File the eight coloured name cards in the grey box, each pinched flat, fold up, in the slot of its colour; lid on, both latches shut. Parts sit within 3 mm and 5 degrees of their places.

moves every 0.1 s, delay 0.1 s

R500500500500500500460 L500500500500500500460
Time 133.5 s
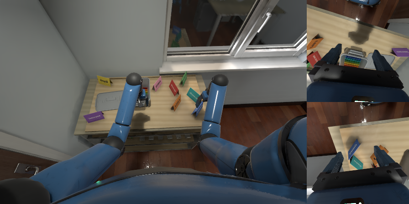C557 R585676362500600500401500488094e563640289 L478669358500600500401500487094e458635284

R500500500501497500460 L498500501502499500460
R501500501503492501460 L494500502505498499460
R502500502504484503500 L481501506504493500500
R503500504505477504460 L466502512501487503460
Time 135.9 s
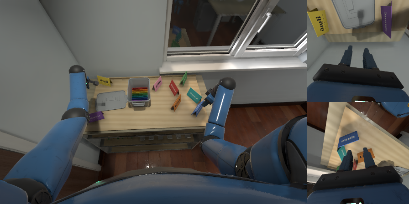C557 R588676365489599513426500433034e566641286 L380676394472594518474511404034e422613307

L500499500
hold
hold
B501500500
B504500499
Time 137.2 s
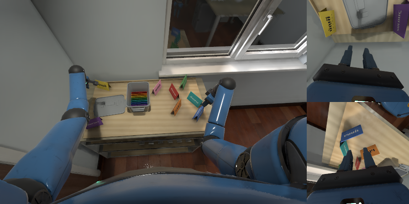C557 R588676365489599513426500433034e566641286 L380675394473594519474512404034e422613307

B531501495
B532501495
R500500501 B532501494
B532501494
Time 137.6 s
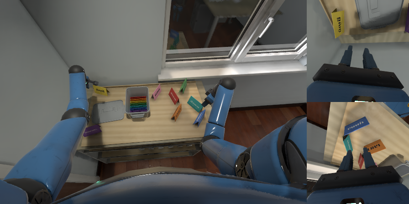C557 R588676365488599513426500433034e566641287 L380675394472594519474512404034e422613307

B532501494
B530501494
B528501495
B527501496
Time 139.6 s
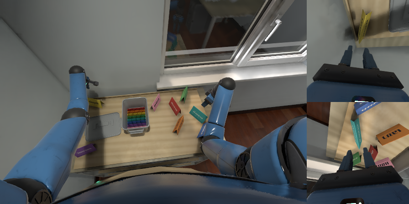C557 R588677365489599513426500433034e566641286 L380677394473594519474512404034e422613307

R500519499e500520500 L500518499e500520500
R500519500e500520500 L500519499e500520500
R500520500e500520500 L500520500e500520500
R500519500e500520500 L500520500e500520500
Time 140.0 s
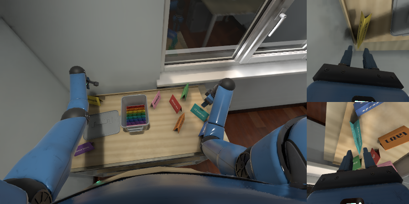C557 R588678365489599513426500433034e566641286 L380677394472594519474512404034e422613307

R500517500e500520501 L500516500e500520500
R500511500e501518502 L500510500e500519499
hold
L500500499
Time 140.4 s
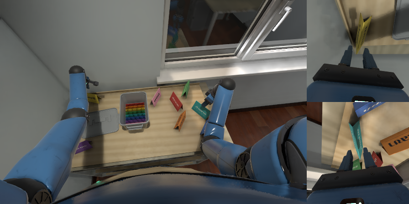C557 R588676365488599513426500433034e566641286 L380676394473594519474512404034e422613307

L500500499
hold
hold
hold
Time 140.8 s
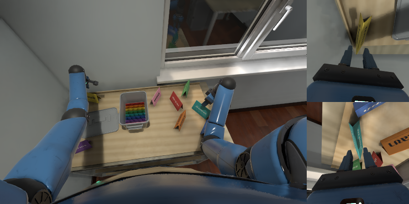C557 R588676365488599513426500433034e566641287 L380675394472594519474512404034e422613307

hold
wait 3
R501507499
R501516499
R501520499
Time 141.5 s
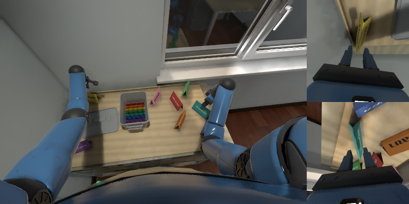C557 R588678365489599513426500433034e566641286 L380675394473594519474512404034e422613307

R502521499
R502518499
R501513499
R500507499
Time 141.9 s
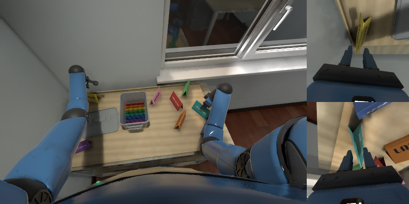C557 R589687365488599512426500433034e565641285 L380675394472594519474512404034e422613307

hold
hold
R500499500500500500466
hold
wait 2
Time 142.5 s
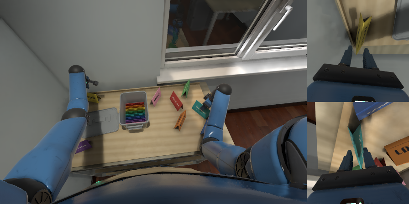C557 R589688365488599513426500433034e565642284 L380675394473594519474512404034e422613307

hold
hold
hold
hold
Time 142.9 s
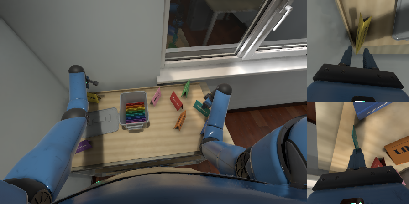C557 R589687365489599513426500433001e565642285 L380675394473594519474512404034e422613307

R500500499
R500488498503500500500 L503500499
R501473497506501499500 L505500498
R500460496508501498500 L504499498
R499451494509501497500
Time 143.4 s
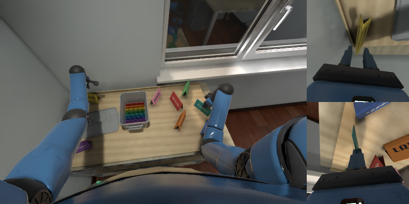C557 R589682364489598517425503434001e565642282 L381675393472594519474512404034e423614306

R496448493510501496500 L501499499
R491449492511500497500
R480454490512497497500
R468462489511493497500
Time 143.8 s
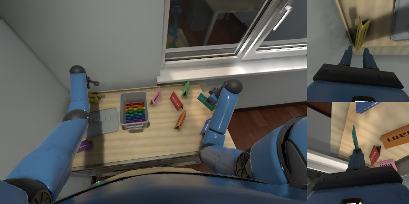C557 R587660361495595532425518436001e563644278 L382675393473594519474512404034e423615306

R456477491507490499500
R448490494503488501500
R445497496501486501500
R443500496501486501500
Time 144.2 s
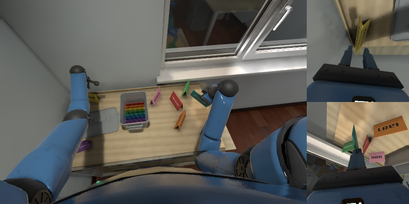C557 R569648358492590542435527429001e558646273 L382675393472594519474512404034e423615306

R443501496501486501500
R444500496500486502500 L500500500
R444499496499486502500
R443500497499486501500
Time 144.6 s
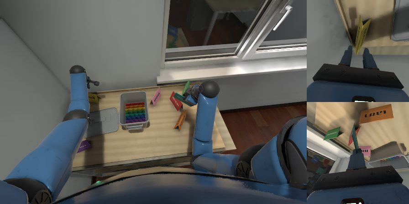C557 R545648356482590540451527417001e553646270 L381675393472594519474512404034e423615306

R444499497498486501500
R445498496498486501500
R444498496499487501500
R444500495499487500500
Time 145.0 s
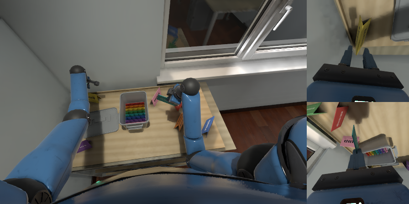C557 R520648354474590534468525408001e548645274 L381675393472594519474512404034e423615306

R446502496499487500500
R447504497498487499500
R446503497498487499500
R446502498497487498500
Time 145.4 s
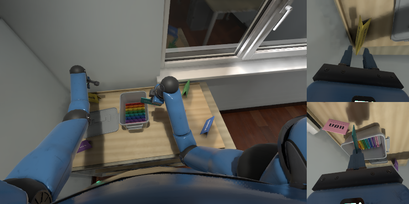C557 R497649353469591526487523404001e541643279 L381675393472594519474512404034e423615306

R449505498496488497500
R454508499495490496500
R469510501495493496500
R484510503495496496500
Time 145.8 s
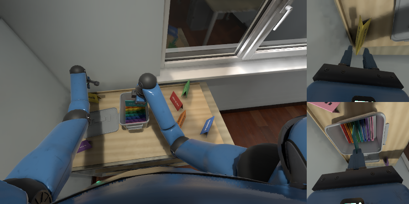C557 R475651352470594516505518402001e530638287 L382675393472594519474512404034e423615306

R495507503496498497500
R499502503498499498500
hold
hold
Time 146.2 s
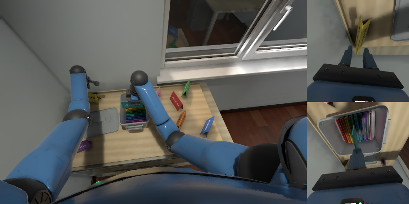C557 R471654353474596509510512401001e526636291 L381675393472594519474512404034e423615306

hold
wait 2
R500512505496500497500
R499527509492500494500
R499539507492500494500
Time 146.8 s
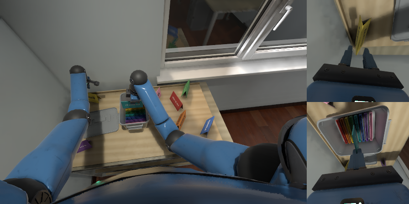C557 R470656354476597507510509401001e525635292 L381675393472594519474512404034e423615306

R500545503495499495500
R501539501
R501526500
R501516499500500500500
